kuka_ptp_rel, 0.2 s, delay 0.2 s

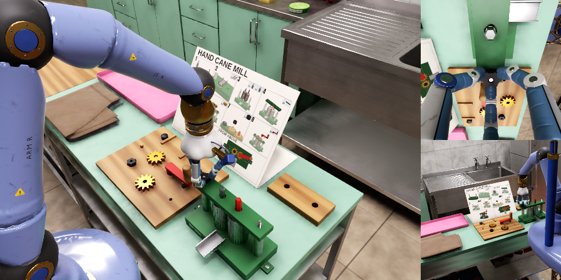R joints -15 17 -12 115 5 48 -150, 455 29 139, 0 0 -100, -86 51 0, 18, tips 0 -17 146, 15 9 146, -15 9 145. Torso joints 584. Base. Camera 116 -414 720, 49 59 -64, 74 -67 -5

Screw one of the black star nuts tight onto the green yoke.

PTP_REL {A1 -1.70, A2 0.00, A3 -1.92, A4 0.08, A5 0.66, A6 0.02, A7 11.41}
GRIP(3.6)
SET_thumb({thumb_x 0.0, thumb_y -5.9, thumb_z 3.9})
SET_index({index_x 5.9, index_y 3.8, index_z 5.9})
SET_middle({middle_x -5.8, middle_y 3.7, middle_z 5.9})
